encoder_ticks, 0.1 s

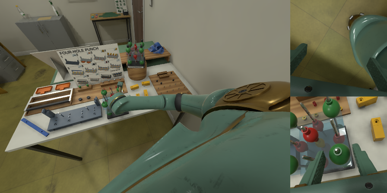R joints 37 26 -58 113 42 -122 -61, 486 -157 929, 63 -24 -74, -36 -93 -1, 50. L joints -47 53 -14 126 39 -71 62, 97 335 749, 0 0 -100, 0 -100 0, 110. Torso joints 387. Base. Head -38 51. Camera 109 -47 1418, 49 -39 -78, -62 -79 0
2471,2346,1384,3334,2525,659,1356,50,1513,2651,1891,3478,2494,1244,2751,110,387,0,0,2048,1614,2629

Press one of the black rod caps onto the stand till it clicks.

2473,2334,1428,3372,2580,580,1361,50,1512,2651,1891,3478,2494,1245,2751,110,387,0,0,2048,1615,2629
